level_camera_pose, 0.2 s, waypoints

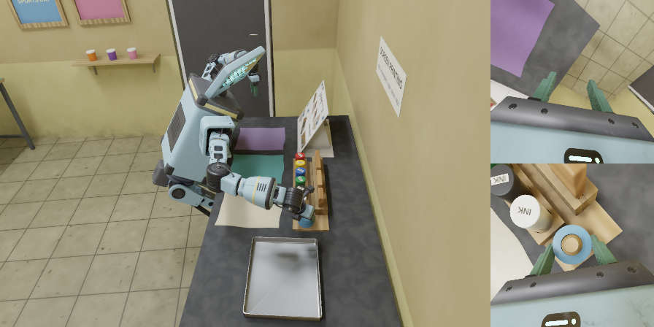R 161 1063 1083, 28 86 42, 82 1 -57, 66. L -22 929 2069, 0 100 0, -26 0 97, 60. Base. Camera 1112, -5 58 81, 100 9 0
R540766521528586542582501443066 L494732767500600500474500597060 B500500500

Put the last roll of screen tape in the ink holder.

R540766521529586542582501443056
